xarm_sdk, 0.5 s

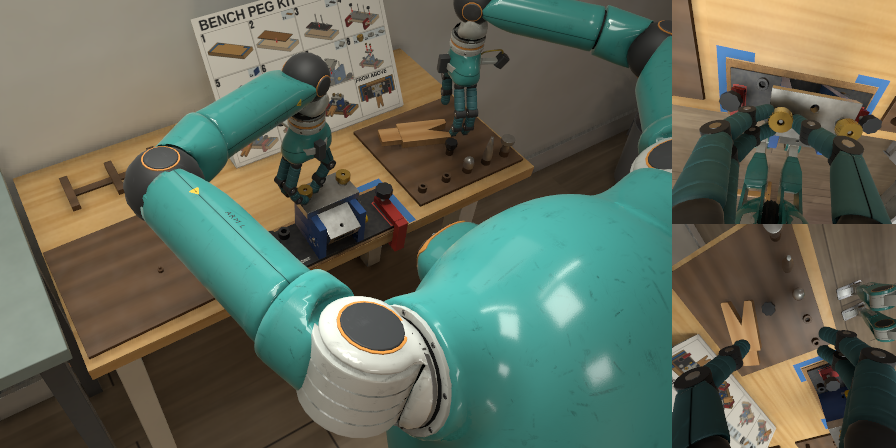R 514 -308 142, 0 0 -100, -93 38 0, 76, tips 0 -47 146, 12 46 147, -12 46 147. L 493 31 126, -1 0 -100, 12 -99 0, 15, tips 0 15 145, 12 -19 146, -12 -15 146. Base. Camera -182 425 934, 54 -37 -75, -53 -85 3
right.set_servo_cartesian([514.2, -307.9, 142.4, 179.9, -0.3, -112.1])
right.set_gripper_position(513)
right.move_thumb(0.0, -47.3, 145.8)
right.move_index(11.5, 45.9, 146.6)
right.move_middle(-11.5, 45.8, 146.9)
left.set_servo_cartesian([492.9, 31.1, 125.9, -179.8, 0.8, 6.6])
left.set_gripper_position(99)
left.move_thumb(0.0, 14.9, 145.2)
left.move_index(11.5, -18.6, 146.2)
left.move_middle(-11.5, -15.1, 145.9)
base.move(0.0, 0.0, 0.0)

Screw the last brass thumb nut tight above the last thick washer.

right.set_servo_cartesian([514.6, -307.5, 142.2, 179.9, -0.4, -112.1])
right.set_gripper_position(516)
right.move_thumb(0.0, -46.9, 145.8)
right.move_index(11.5, 46.2, 146.6)
left.set_servo_cartesian([494.8, 34.2, 126.9, -180.0, 0.6, -26.1])
left.set_gripper_position(3)
left.move_thumb(0.0, -6.0, 135.1)
left.move_index(11.5, -1.2, 139.5)
left.move_middle(-11.5, -0.3, 140.0)
